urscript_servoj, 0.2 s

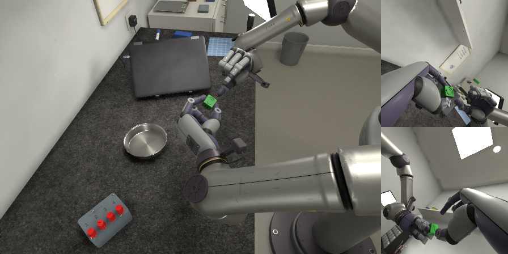R joints -9 62 65 106 80 -147, 597 140 295, 30 94 -17, -15 22 96, 15, tips 16 23 137, 25 76 138, 5 32 84, -11 28 76. L joints 20 44 73 83 69 -46, 617 196 271, -2 -99 -10, -98 4 -18, 0, tips 14 -35 136, 24 -68 137, 5 -32 79, -11 -28 71. Camera 492 614 667, 26 -62 -74, -93 -36 -2
servoj([-0.1608, 1.0839, 1.1427, 1.8563, 1.3973, -2.5656]) # right
rq_move(220) # right
set_thumb([0.016, 0.023, 0.137]) # right
set_index([0.025, 0.076, 0.138]) # right
set_middle([0.005, 0.032, 0.084]) # right
set_ring([-0.011, 0.028, 0.076]) # right
servoj([0.3500, 0.7627, 1.2695, 1.4512, 1.2054, -0.8101]) # left
rq_move(255) # left
set_thumb([0.014, -0.035, 0.136]) # left
set_index([0.024, -0.068, 0.137]) # left
set_middle([0.005, -0.032, 0.079]) # left
set_ring([-0.011, -0.028, 0.071]) # left

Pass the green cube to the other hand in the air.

servoj([-0.1246, 1.0267, 1.2117, 1.8319, 1.4287, -2.5669]) # right
rq_move(182) # right
set_thumb([0.017, 0.014, 0.137]) # right
set_index([0.025, 0.088, 0.138]) # right
set_middle([0.005, 0.035, 0.095]) # right
set_ring([-0.011, 0.030, 0.086]) # right
servoj([0.3412, 0.8123, 1.1339, 1.3729, 1.1931, -0.7762]) # left
set_thumb([0.020, -0.057, 0.128]) # left
set_index([0.022, -0.045, 0.127]) # left
set_middle([0.005, -0.032, 0.078]) # left
